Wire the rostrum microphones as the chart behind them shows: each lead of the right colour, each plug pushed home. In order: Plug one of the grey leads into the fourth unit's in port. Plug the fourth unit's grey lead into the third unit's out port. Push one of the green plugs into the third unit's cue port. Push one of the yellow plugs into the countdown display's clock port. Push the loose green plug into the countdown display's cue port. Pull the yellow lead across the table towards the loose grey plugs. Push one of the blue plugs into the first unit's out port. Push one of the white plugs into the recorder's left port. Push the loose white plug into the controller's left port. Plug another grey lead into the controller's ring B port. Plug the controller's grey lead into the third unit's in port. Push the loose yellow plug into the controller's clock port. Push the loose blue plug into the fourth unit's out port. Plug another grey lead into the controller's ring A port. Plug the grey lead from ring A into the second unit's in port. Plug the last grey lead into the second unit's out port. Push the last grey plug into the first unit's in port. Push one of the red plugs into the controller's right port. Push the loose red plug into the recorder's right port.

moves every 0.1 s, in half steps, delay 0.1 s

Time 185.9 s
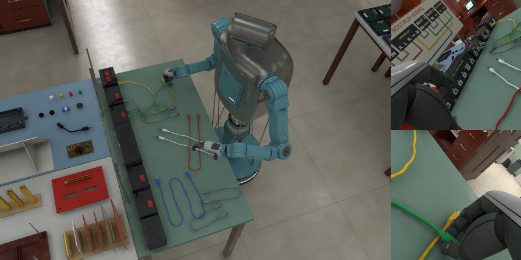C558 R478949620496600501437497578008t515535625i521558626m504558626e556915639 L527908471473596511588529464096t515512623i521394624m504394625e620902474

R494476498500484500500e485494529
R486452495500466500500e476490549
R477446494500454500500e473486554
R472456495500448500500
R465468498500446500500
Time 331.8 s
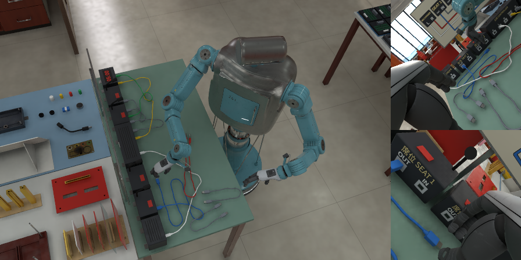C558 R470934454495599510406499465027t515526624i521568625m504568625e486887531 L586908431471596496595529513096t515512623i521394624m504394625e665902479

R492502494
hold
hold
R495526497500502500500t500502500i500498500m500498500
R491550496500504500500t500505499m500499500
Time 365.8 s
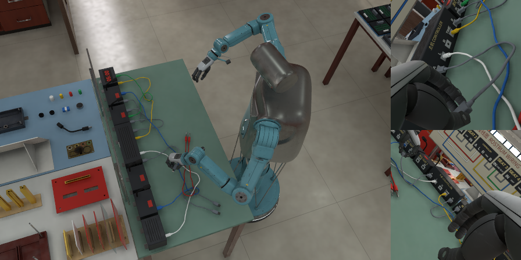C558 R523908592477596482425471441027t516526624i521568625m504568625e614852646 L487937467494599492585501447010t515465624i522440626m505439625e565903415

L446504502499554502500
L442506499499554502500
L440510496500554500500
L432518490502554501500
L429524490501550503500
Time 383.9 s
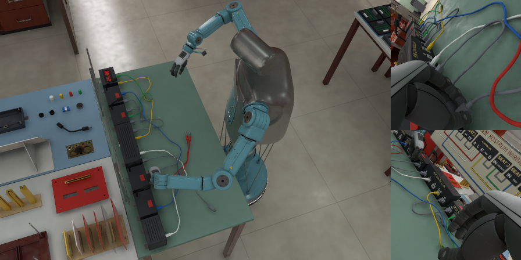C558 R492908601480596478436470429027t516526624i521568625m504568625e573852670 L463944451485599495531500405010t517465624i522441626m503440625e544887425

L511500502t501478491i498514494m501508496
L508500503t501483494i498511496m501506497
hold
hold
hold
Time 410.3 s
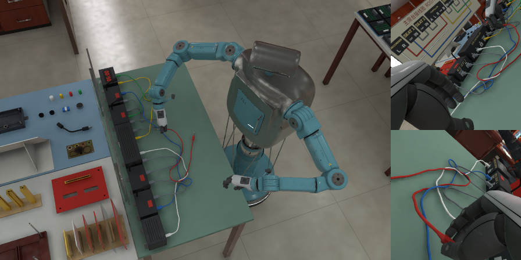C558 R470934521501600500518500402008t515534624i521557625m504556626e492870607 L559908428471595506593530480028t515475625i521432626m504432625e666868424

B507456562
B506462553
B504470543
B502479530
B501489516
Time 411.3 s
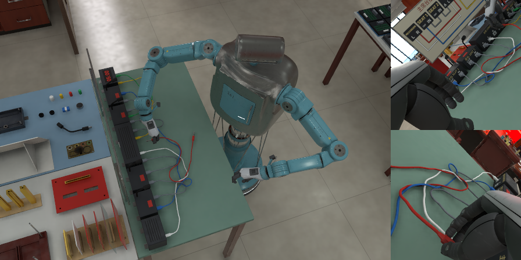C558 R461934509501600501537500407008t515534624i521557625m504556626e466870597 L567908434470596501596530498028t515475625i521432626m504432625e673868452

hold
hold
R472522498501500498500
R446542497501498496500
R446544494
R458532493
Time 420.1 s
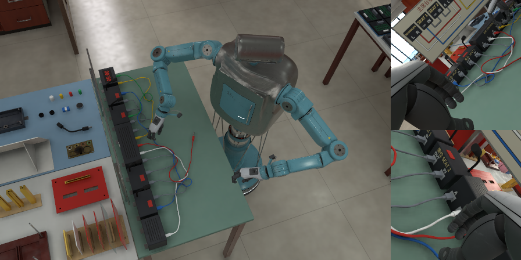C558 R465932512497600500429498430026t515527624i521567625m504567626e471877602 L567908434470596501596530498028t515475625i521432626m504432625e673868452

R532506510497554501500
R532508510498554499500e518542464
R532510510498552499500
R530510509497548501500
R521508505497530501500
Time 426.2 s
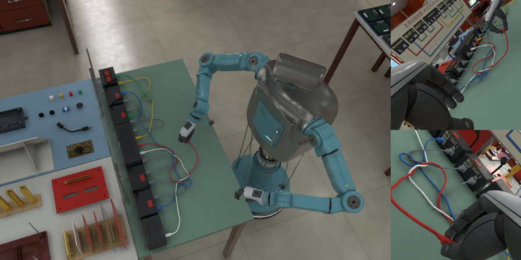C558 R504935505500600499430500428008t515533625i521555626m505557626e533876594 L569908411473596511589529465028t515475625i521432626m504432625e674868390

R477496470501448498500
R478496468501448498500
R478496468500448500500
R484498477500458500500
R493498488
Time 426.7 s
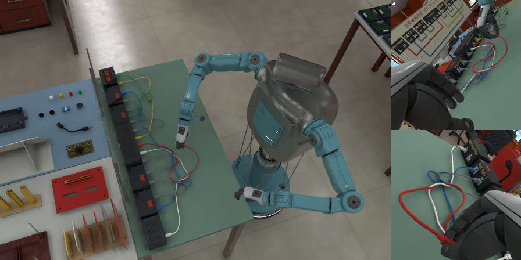C558 R498934497502600500470500404008t515533625i521555626m505557626e527872586 L569908411473596511589529465028t515475625i521432626m504432625e674868390

hold
hold
hold
B502500504
B508500514
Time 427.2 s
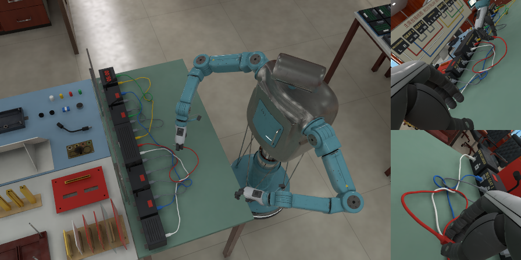C558 R497934496502600500476500403008t515533625i521555626m505557626e526872585 L570908411473596511589530465028t515475625i521432626m504432625e675868390

B516501527
B523502541
B530503553
B535504562
B538505567
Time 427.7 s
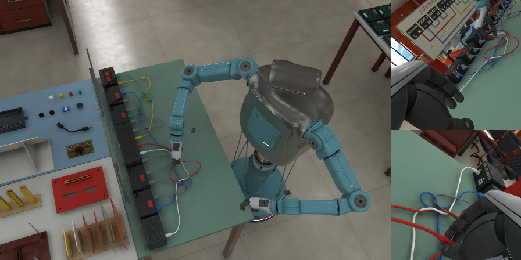C558 R492934465502600500492500400008t514533625i521555626m505557626e505872558 L577908394471596506594530481028t515475625i521432626m504432625e684868391

B539505570
B539505571
B538505568
B535505561
B529504552
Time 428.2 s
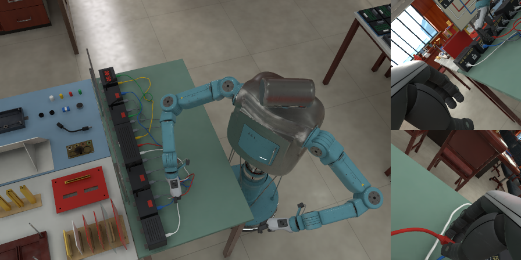C558 R493934416502600501519501402008t514533625i521555626m505557626e482872509 L594908370470596498595530506028t515475625i521432626m504432625e698868395

B523502542
B516501529
B508501514
hold
hold
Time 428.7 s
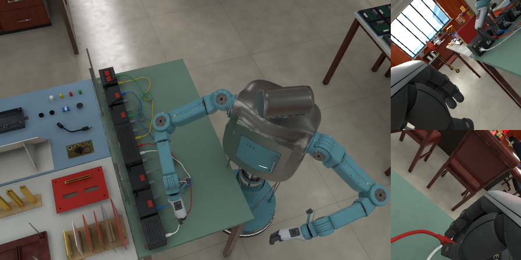C558 R497934399502600501528501404008t514533625i521555626m505557626e477872491 L602908362471596496594530515028t515475625i521432626m504432625e703868398

hold
hold
hold
Rt503518494i500489496m500494496
hold
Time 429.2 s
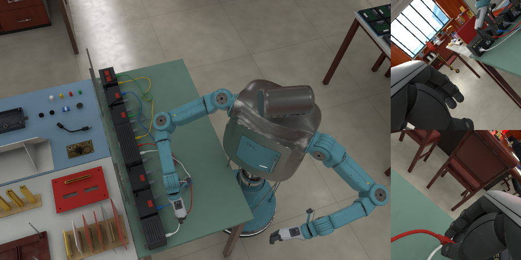C558 R497934400502600501528500404008t514533625i521555626m505557626e477872491 L602908363471596496594530515028t515475625i521432626m504432625e703868398

hold
R475524495499504497500
R452544489499506497500
R450546488
R462532489500502500500
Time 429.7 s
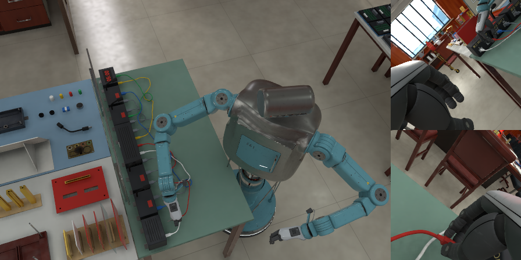C558 R489941398503600501525500403008t514533625i522555626m505557625e478874489 L602908363471596496594529515028t515475625i521432626m504432625e703868398

R478516493
R494506498
hold
hold
hold
R497502498500504500500
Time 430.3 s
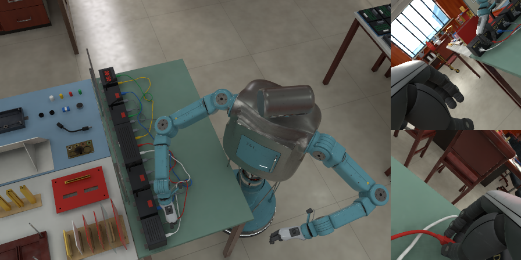C558 R487943397503600501525500403008t514533625i522555626m505557625e479875488 L602908363471596496594530515028t515475625i521432626m504432625e703868398

R495502497501506498500
R492502497
R492500497
R494500498t504518494m500494498
R495500497
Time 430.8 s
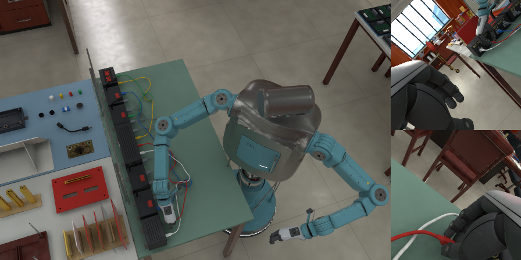C558 R485943396504600501522500403008t514533625i522555626m504557625e479875487 L602908363471596496594530515028t515475625i521432626m504432625e703868398

R492500497
R492500497
R492498497
R492498497
hold
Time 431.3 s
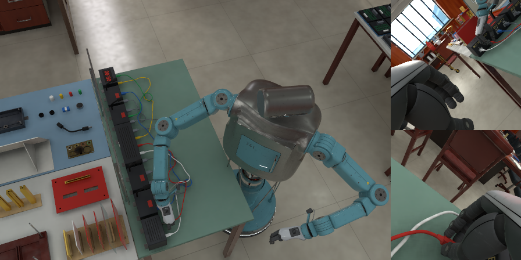C558 R483943396504600501522500403008t515533625i522555626m504557625e480875486 L602908363471596496594530515028t515475625i521432626m504432625e703868398

hold
hold
R497502498
R492502497
R489500498
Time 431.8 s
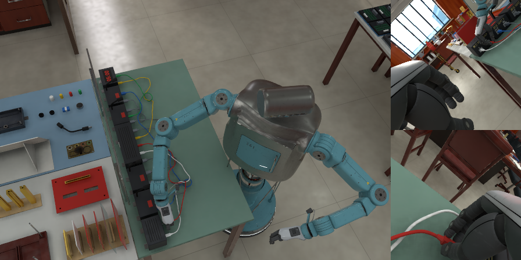C558 R482943395504600501522500403008t515533625i522555626m504557625e480875486 L602908363471596496594530515028t515475625i521432626m504432625e703868398

R491500499
R491500499
R492500497
hold
hold
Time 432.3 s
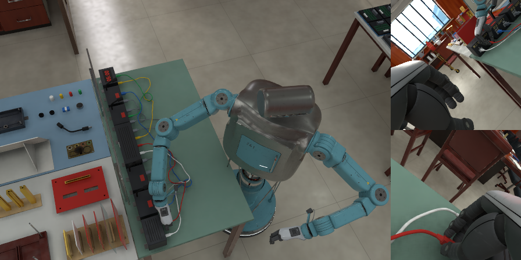C558 R481943395504600501522500403008t516533625i522555626m504557625e480875485 L602908363471596496594530515028t515475625i521432626m504432625e703868398

hold
Rt502514496i499492497m500495498
R500500500t501505499i499497499m500498499
Rt500499500i500501500m500501500
R502502501499498502500t500499500m500502500
R510506507494490515500t500499500i500502500m500502500
R517510511492482526500t500498500i500503500m500503500
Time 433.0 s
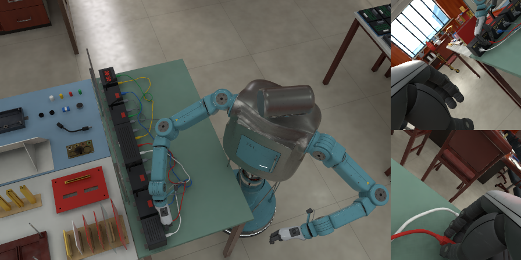C558 R481943395502600500524500403012t515531625i522556626m504558626e480875486 L602908363471596496594530515028t515475625i521432626m504432625e703868398

R513506509494486520500t500495500i500508500m500506500
Rt500496499i500509499
Rt500499500i499506500
Rt500501500i499502500
R502500501
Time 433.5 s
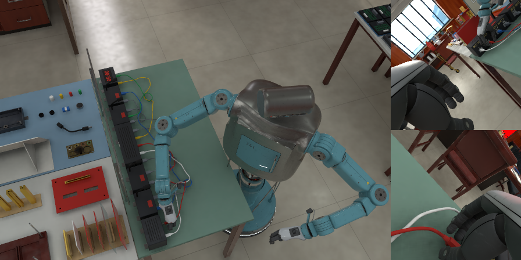C558 R483944396490599496531500405023t515527625i522566626m504565626e479875489 L602908363471596496594530515028t515475625i521432626m504432625e703868398

R502500501500498500500
R501500503502496501500
hold
hold
hold
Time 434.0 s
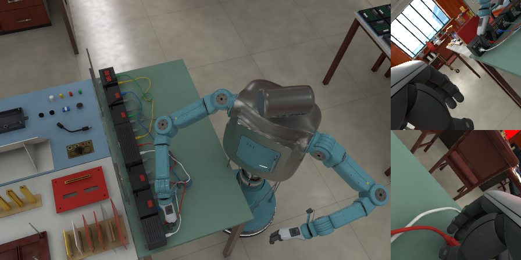C558 R483944397490599497533500406022t515528625i521565626m504565626e479875489 L602908363471596496594530515028t515475625i521432626m504432625e703868398

Rt500507500i500494500m500494500
hold
Rt500507500i500493500m500494500
Rt500507499i500493499m500494499
Rt500501499i500493499m500499499
Rt501508497i500495498m500497498
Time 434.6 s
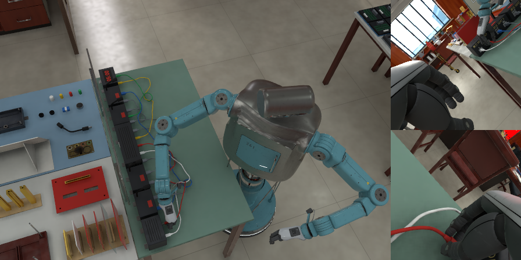C558 R483944397490599497533500406009t515534625i521557626m504559626e479875488 L602908363471596496594530515028t515475625i521432626m504432625e703868398

Rt502518493i499490496m500494497
Rt503526489i499486493m500491496
Rt502521493i499488495m500493497
R497500498500502500500t503520493i499488495m501492497
R491498496500504500500t503523491i498486494m501491496
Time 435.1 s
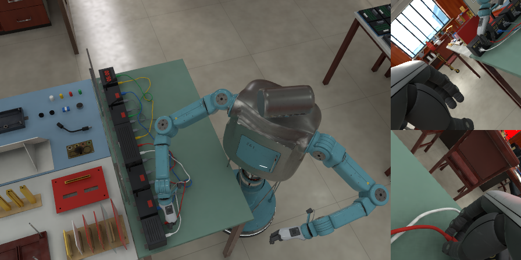C558 R483945397490599497533500405006t515536624i522556625m504559625e479875488 L602908363471596496594530515028t515475625i521432626m504432625e703868398

R478498493t503525490i498485494
R468500493t503527489i498483493m500490496
R462498491
R462498491t503526488
R475500495t503526488m501489495
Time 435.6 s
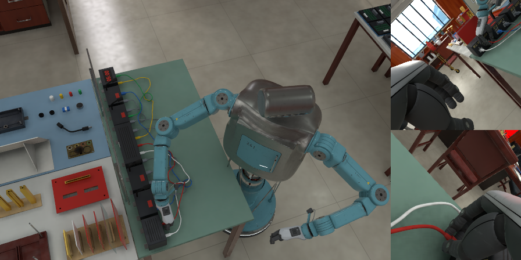C558 R479945395491600498532501405006t516537624i522557626m504559626e480875486 L602908363471596496594530515028t515475625i521432626m504432625e703868398

R481498496
hold
hold
R491500499499502502500t502523490i497484493m500490496
R498500499500500500500t500510496i498494497m499497498
R500500500t499495499i500506499m499505499
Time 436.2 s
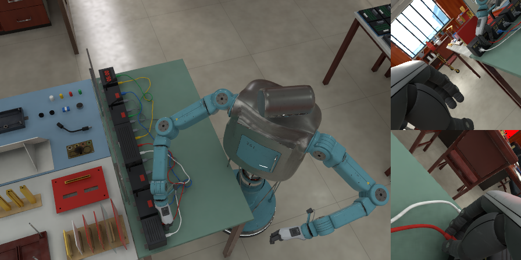C558 R479945395491600498533501406006t515537624i521557626m504560626e480875486 L602908363471596496594530515028t515475625i521432626m504432625e703868398

R499496502t500490500i500510500m500507499
R505470506t500489501i500510500m500507500
R517440514497500498500e478468529
R526422532493500495500t500497500i500502500m500501500
R532418553488500492500
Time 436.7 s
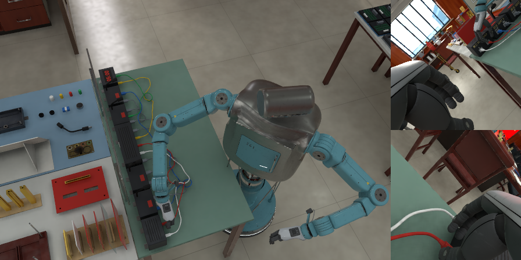C558 R482934399492600495532498405026t515526624i521568625m504567625e476870493 L602908363471596496594530515028t515475625i521432626m504432625e703868398

R533424569486500488500i500499500
R532432580483500486500
R533434583481500485500
R534436586481498485500
R531442582483498486500
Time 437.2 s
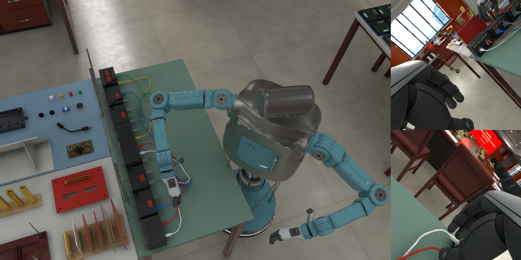C558 R491915419503598479531479407025t515527624i521567625m504567625e473859520 L602908363471596496594530515028t515475625i521432626m504432625e703868398

R528450570485498487500
R517470543490498490500
hold
hold
R499500497
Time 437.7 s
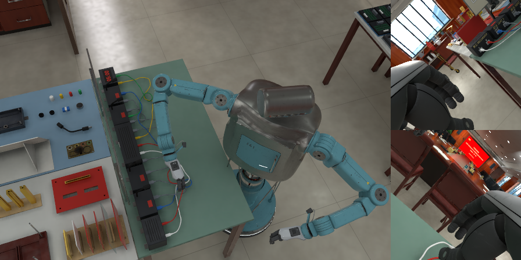C558 R495908428510595472531470410025t515527624i521567625m504567625e475851532 L602908363471596496594530515028t515475625i521432626m504432625e703868398

B499500499
B496502492
B491505480
B484508465
B478511452
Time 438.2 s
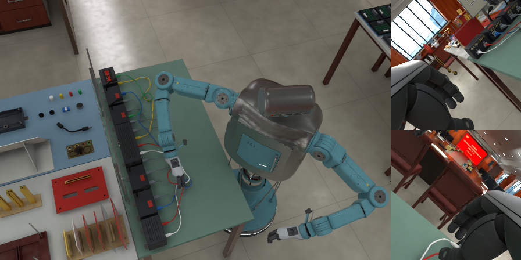C558 R496908437508596472525470408025t515527624i521567625m504567625e482851541 L598908365471596497595529509028t515475625i521432626m504432625e701868394

B473513442
B470515435
B469517430
B469518429
B469517431
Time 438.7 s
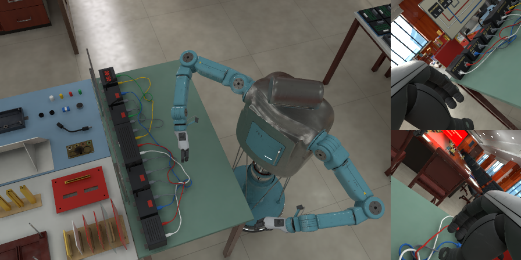C558 R504908474501595470501470405025t515527624i521567625m504567625e516851579 L585908379471596505594529485028t515475625i521432626m504432625e692868381

B471515436
B475513444
B480511455
B485508467
B491504481
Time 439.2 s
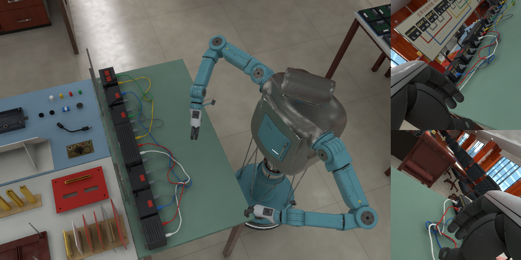C558 R517908501494595471482470406025t515527624i521567625m504567625e550851601 L577908391472596510589529466028t515475625i521432626m504432625e683868372

hold
hold
hold
hold
hold
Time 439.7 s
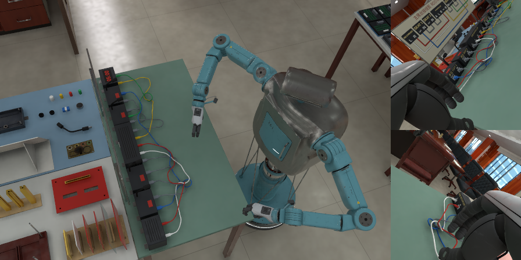C558 R517908502494595471481470406025t515527624i521567625m504567625e551851602 L577908392473596511589530465028t515475625i521432626m504432625e682868372

hold
hold
hold
hold
hold
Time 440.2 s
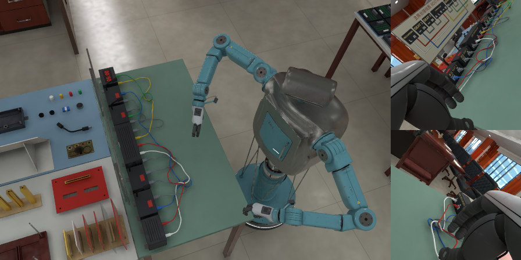C558 R517908502494595471481470406025t515527624i521567625m504567625e551851602 L577908392473596511589530465028t515475625i521432626m504432625e682868372

hold
hold
hold
hold
hold
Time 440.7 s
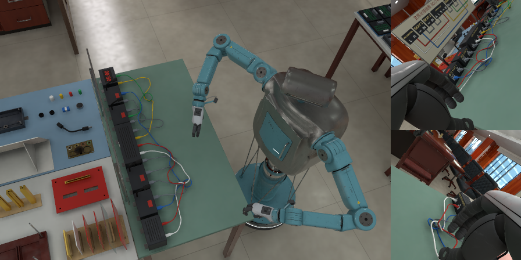C558 R517908502494595471481470406025t515527624i521567625m504567625e551851602 L577908392473596511589530465028t515475625i521432626m504432625e682868372

done
